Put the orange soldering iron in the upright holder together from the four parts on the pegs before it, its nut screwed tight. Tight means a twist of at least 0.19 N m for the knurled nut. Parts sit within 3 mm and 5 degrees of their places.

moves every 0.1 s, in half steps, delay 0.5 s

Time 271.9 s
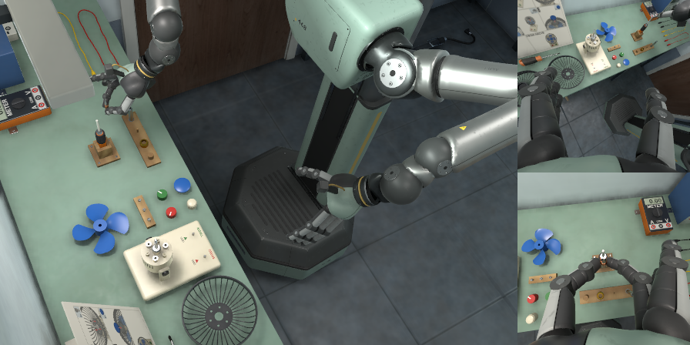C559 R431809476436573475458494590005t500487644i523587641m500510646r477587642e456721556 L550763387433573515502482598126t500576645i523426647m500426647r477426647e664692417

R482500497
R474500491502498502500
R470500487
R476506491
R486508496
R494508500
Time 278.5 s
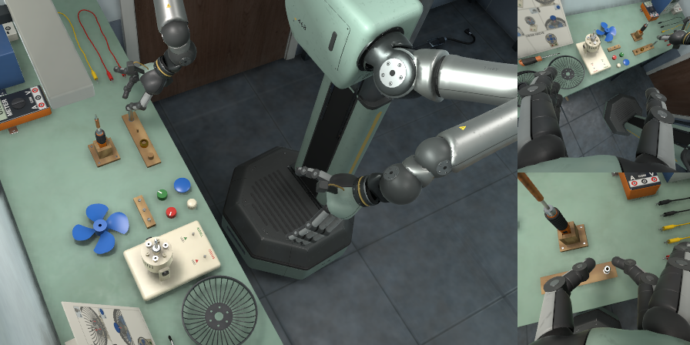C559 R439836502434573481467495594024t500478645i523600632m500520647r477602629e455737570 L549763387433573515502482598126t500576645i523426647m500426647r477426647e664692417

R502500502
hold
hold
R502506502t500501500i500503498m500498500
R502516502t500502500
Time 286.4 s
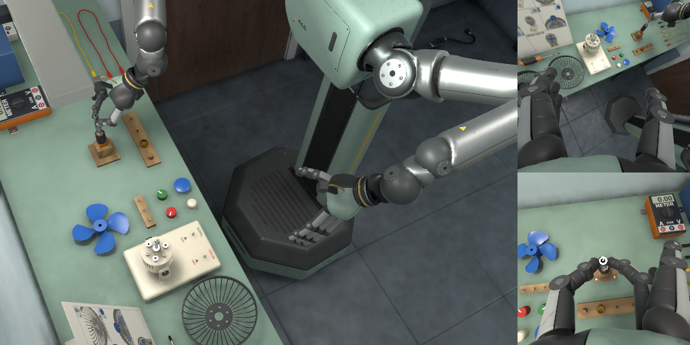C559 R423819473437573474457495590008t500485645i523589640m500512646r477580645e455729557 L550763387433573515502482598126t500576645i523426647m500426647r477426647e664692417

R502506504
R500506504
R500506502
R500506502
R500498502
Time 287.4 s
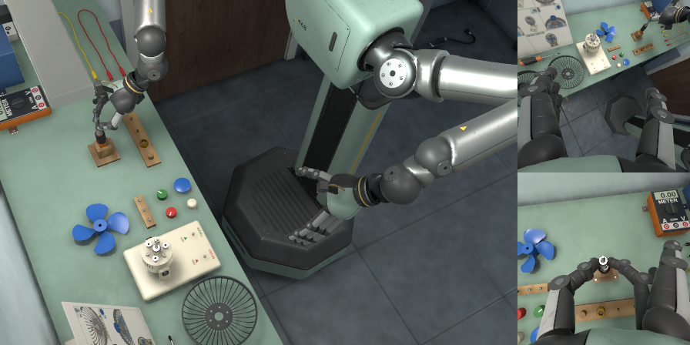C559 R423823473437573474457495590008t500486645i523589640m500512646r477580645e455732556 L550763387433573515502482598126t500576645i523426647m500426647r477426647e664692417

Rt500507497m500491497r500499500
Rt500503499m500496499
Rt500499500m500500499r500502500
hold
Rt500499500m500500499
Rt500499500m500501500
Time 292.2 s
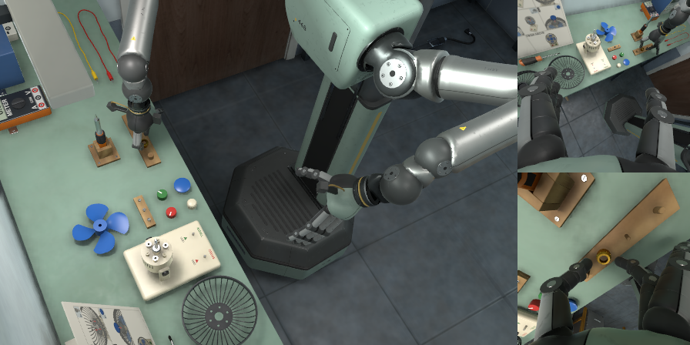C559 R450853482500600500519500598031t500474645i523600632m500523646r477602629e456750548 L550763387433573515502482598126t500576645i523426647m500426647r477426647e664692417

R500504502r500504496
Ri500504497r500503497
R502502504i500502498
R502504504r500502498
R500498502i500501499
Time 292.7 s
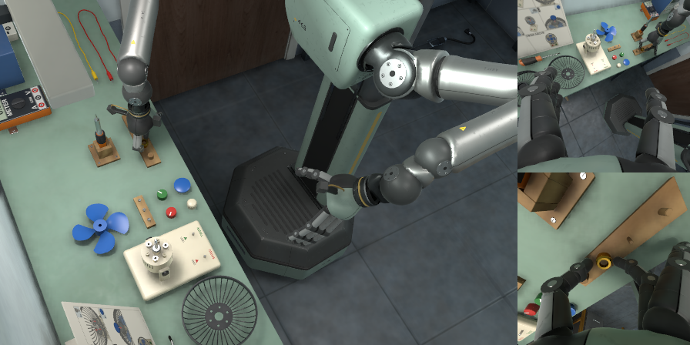C559 R450856481500600500518500598030t500474645i523599632m500523646r477600632e456751547 L549763387433573515502482598126t500576645i523426647m500426647r477426647e664692417

hold
hold
hold
hold
hold
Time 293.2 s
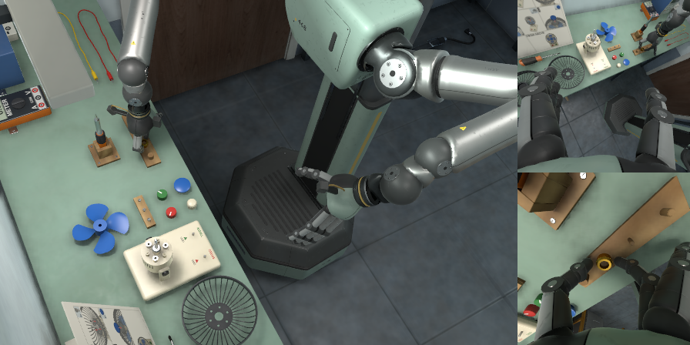C559 R450856481500600500518500598031t500475645i523601631m500523647r477600631e456751547 L550763387433573515502482598126t500576645i523426647m500426647r477426647e664692417

Rt500502500i500501499m500499500
R502498504t500506500m500495500
hold
Rt500506500m500495500
Rt500506500m500495500
Rt500502499m500497499
Rt500505498i500500499m500492497r500501499
Rt500507497i500496503m500487495r500498502
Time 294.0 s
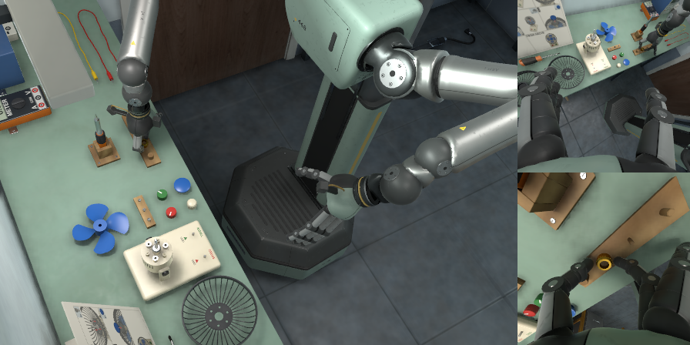C559 R450856481500600500518500598028t500476645i523601630m500522647r477600632e456751547 L550763387433573515502482598126t500576645i523426647m500426647r477426647e664692417

Rt500508497i500494505r500494504
Rt500509497i500494505m500487496r500493505
Ri500496503r500494505
Rt500508497i500496502r500493504
Ri500497502r500493504
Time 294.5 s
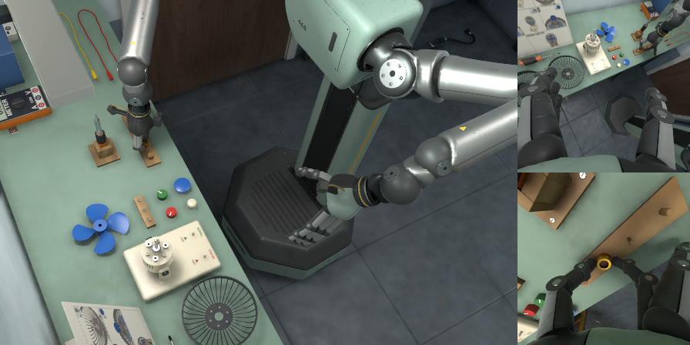C559 R450856482500600500518500598021t500480645i523600631m500519647r477600632e456751547 L550763387433573515502482598126t500576645i523426647m500426647r477426647e664692417

Ri500497502r500494504
Ri500495503m500487495r500493504
Ri500496502
Rr500497501
R500498502i500498501r500498501
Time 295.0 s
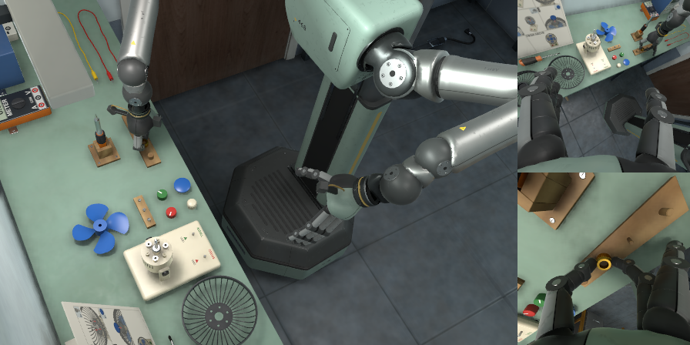C559 R450856482500600500518500598019t500481645i523590639m500518647r477589640e456751547 L550763387433573515502482598126t500576645i523426647m500426647r477426647e664692417

R500488502i500496502r500498501
R500478502
R500470502
R500464502i500497501r500498500
R496452502500494500500
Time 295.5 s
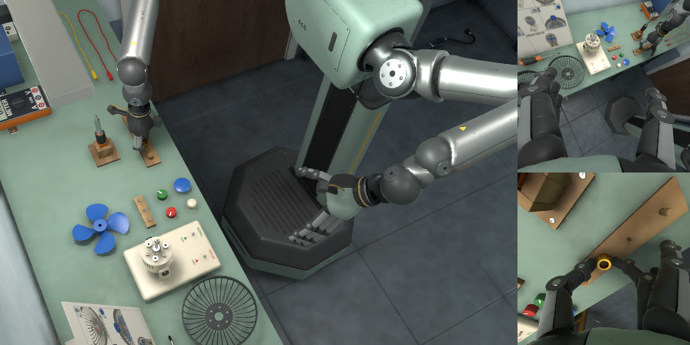C559 R450856482500600500518500598019t500481645i523585642m500518647r477581644e456751547 L550763387433573515502482598126t500576645i523426647m500426647r477426647e664692417

R492438500500486500500e498456504
R486430498500478500500i500498501e498436494
R482432497500470500500e502432490
R480430495500464498500e504432492
R480430495500464498500e506442492
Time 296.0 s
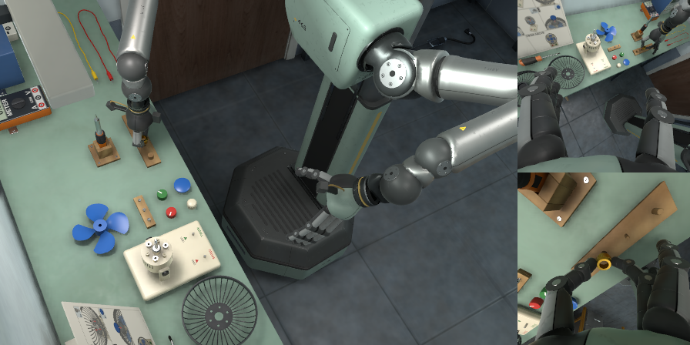C559 R450850482500600500518500598019t500481645i523581644m500518647r477579645e456748548 L550763387433573515502482598126t500576645i523426647m500426647r477426647e664692417

R476428495500464500500
R478432497500466500500
R480432497500466500500
R480432495500464500500e516442488
R476438495500464500500e518444483
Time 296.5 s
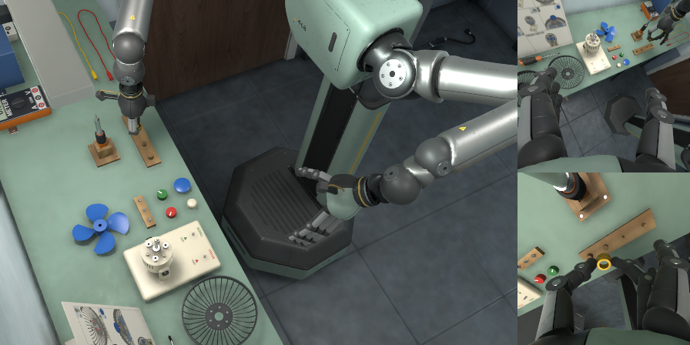C559 R446832480500600500495500600019t500481645i523578645m500518647r477578645e455732548 L550764387433573515502482598126t500576645i523426647m500426647r477426647e664692417

R474442495500466500500e516458484
R474454493500466500500e513470482
R470462493498464500500
R466474493498466500500
R464482491500466500500
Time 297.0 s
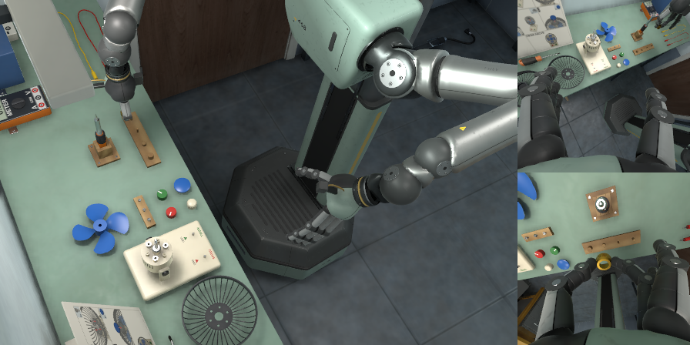C559 R439812478500600500458500591019t500481645i523578645m500518647r477578645e459715546 L549764387434573515502482598126t500576645i523426647m500426647r477426647e664692417

R462490489500464500500
R462496489500466500500
R468512493500472502500
R478528497498478502500
R488538500498488500500
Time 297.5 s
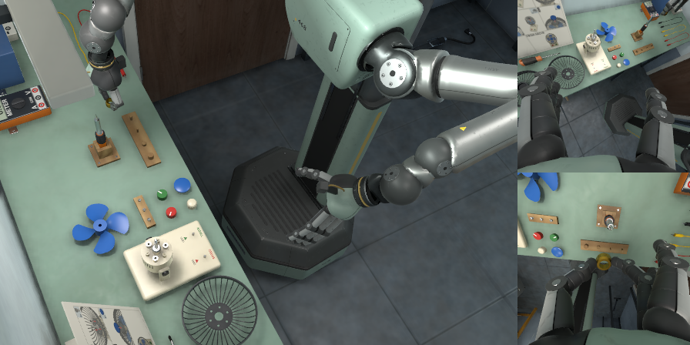C559 R431802476500600499434500575019t500481645i523578645m500518647r477578645e461710542 L550763387433573515502482598126t500576645i523426647m500426647r477426647e664692417

R496540502
R500534504
R502526504
R502518502
R502510502
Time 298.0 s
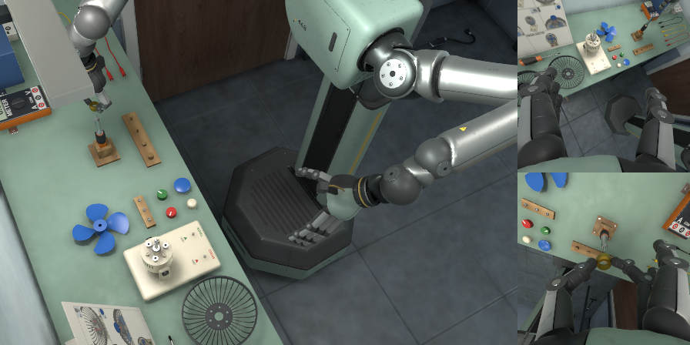C559 R422804473500600500415500553019t500481645i523578645m500518647r477578645e463711534 L550764386433573515502482598126t500576645i523426647m500426647r477426647e664692417

hold
R502500504
R500500504
hold
hold
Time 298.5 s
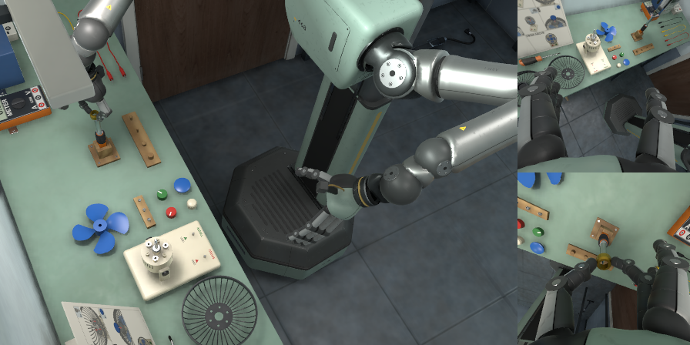C559 R421813472500600500414500551019t500481645i523578645m500518647r477578645e462717532 L550763387433573515502482598126t500576645i523426647m500426647r477426647e664692417

hold
R504500504
R506504506502500500500
R506506506
R504508504
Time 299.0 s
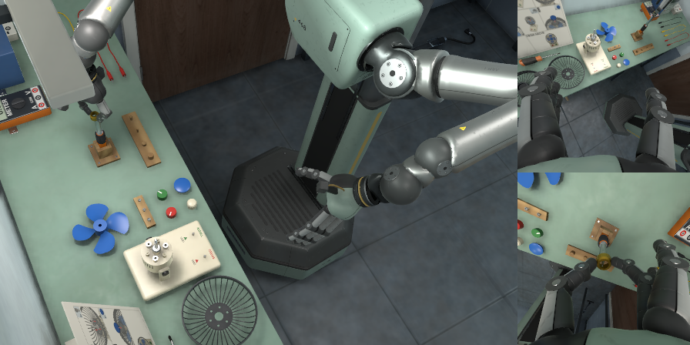C559 R421813473500600500414500551019t500481645i523578645m500518647r477578645e462717533 L550763387433573515502482598126t500576645i523426647m500426647r477426647e664692417

R500510504
R500510504
R500508504
R500508502
R500508502
R502510502
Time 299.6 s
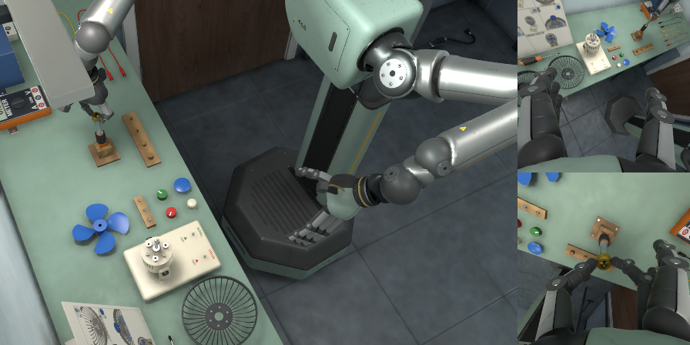C559 R422815473500600501414500551019t500481645i523578645m500518647r477578645e462718532 L550763387433573515502482598126t500576645i523426647m500426647r477426647e664692417

R502510504
R502510504
R500508504
R500508504
R502508504
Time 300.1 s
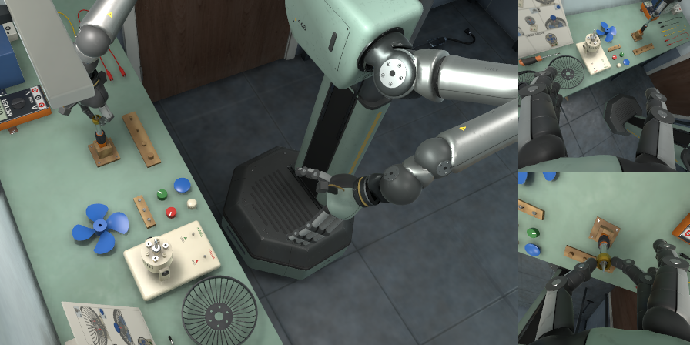C559 R422818473500600501414500551019t500481645i523578645m500518647r477578645e462719532 L550763387433573515502482598126t500576645i523426647m500426647r477426647e664692417

R502510504
R502510502
R500508502
R500508502
R502510504
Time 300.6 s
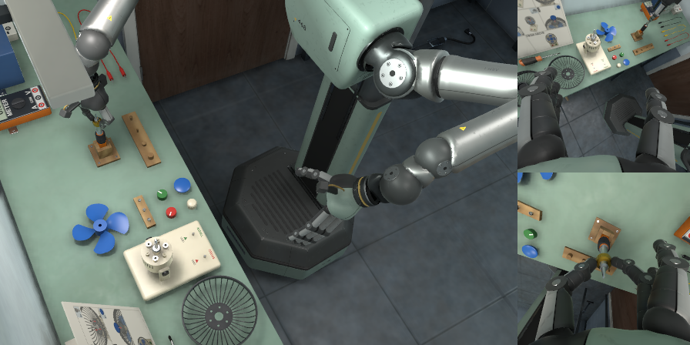C559 R422821473500600501414500551019t500481645i523578645m500518647r477578645e461721532 L550763387433573515502482598126t500576645i523426647m500426647r477426647e664692417

R502510504
R500508504
R500508504
R500508504
R500508502
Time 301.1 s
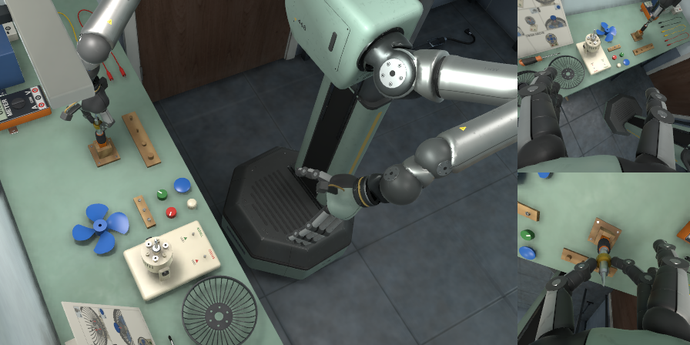C559 R422824473500600501414500551019t500481645i523578645m500518647r477578645e461723531 L550763387433573515502482598126t500576645i523426647m500426647r477426647e664692417

R502510502
R502510504
R502510504
R500508502
R500508502
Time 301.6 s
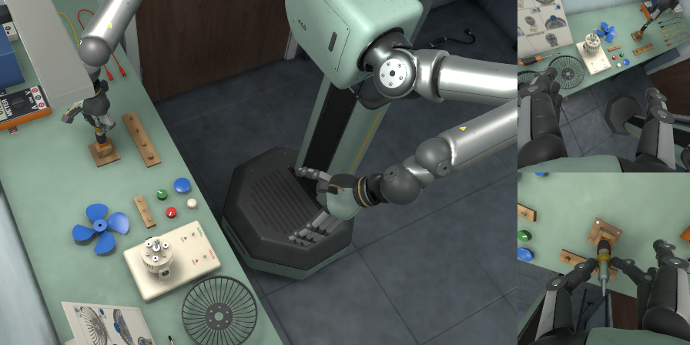C559 R422827473500600501414500551019t500481645i523578645m500518647r477578645e461725531 L550763387433573515502482598126t500576645i523426647m500426647r477426647e664692417

R502508502
R502506504
R500498504
R502498504
hold
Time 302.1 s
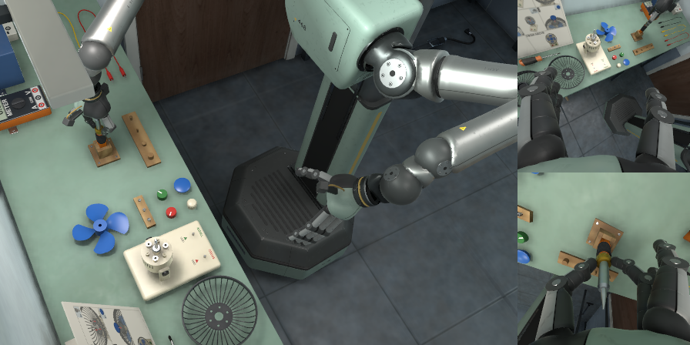C559 R422830473500600501414500551019t500481645i523578645m500518647r477578645e461727530 L550763387433573515502482598126t500576645i523426647m500426647r477426647e664692417

hold
hold
hold
R502498504500528500500
R502498504500558500500t500510497m500484494
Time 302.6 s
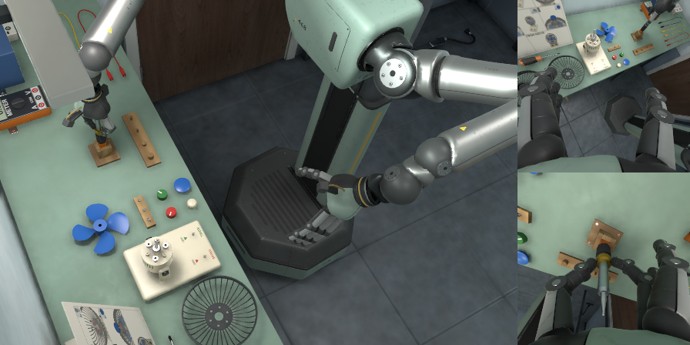C559 R422830473500600501414500551019t500481645i523578645m500518646r477578645e461727530 L550763387433573515502482598126t500576645i523426647m500426647r477426647e664692417

R500500504500582500500
R500500504500600500500m500483493
R502498502502606500500
R502498502502606500500
R502500502500608502500
R502500504500610502500e498516500
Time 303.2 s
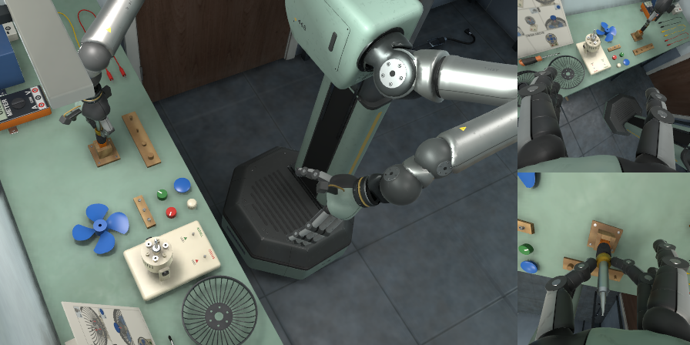C559 R422830473500600500433500574019t500481645i523578645m500517646r477578645e460730532 L549763387433573515502482598126t500576645i523426647m500426647r477426647e664692417

R502498504502608500500e502506494 Le496500494
R502500502502608500500e504504490
R504500500500608500500e502500496
R502498502500608500500
R502498502502608500500e500504492
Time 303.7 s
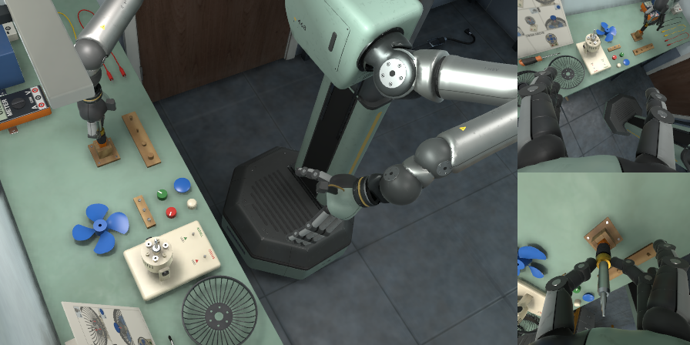C559 R422831473500600500527500596019t500481645i523578645m500517646r477578645e459735533 L550763386433573515502482598126t500576645i523426647m500426647r477426647e664691417

R502498502502606500500e504498490
R502498500500606500500e502502494
R502498500500608500500e502502494 Le496500496
R500500502500610500500t500511496m500485494e506504494
R502498502502608500500e502506492
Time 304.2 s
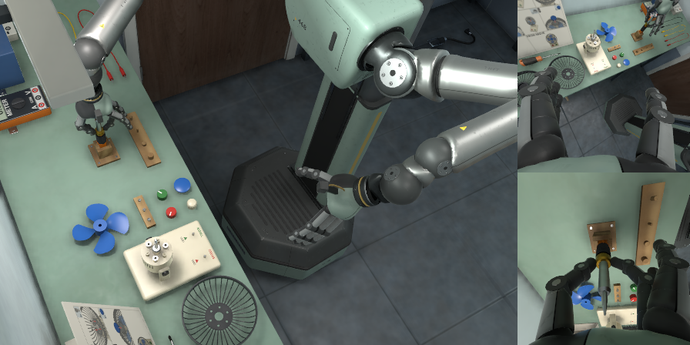C559 R423831473500600500597500526019t500480645i523578645m500517646r477578645e459736533 L550763387433573515502482598126t500576645i523426647m500426647r477426647e664692417

R500498502502608500500e502500490
R500498502500608500500e502500496
R500498502500608500500e502504496
R500500504500608500500e502502496
R500500504500606500500e502500496
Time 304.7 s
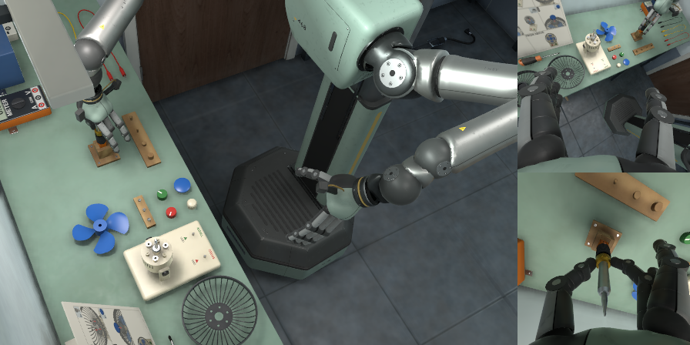C559 R423831473500600500579500438019t500480645i523578645m500517646r477578645e459736533 L550764387434573515502482598126t500576645i523426647m500426647r477426647e664692417

R500498504500606500500e502502494 Le498504496
R500498504502608500500e502506494
R500498504502608500500e502506494
R500498502500610502500
R500498504500606502500
